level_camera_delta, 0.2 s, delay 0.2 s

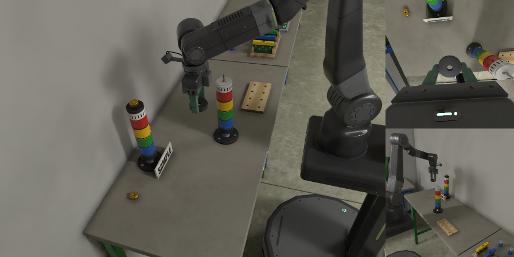R -45 625 774, 0 100 0, 33 0 94, 56. Base. Camera 911, -7 69 72, 99 10 0

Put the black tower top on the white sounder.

R541461563500500500490 B500500500
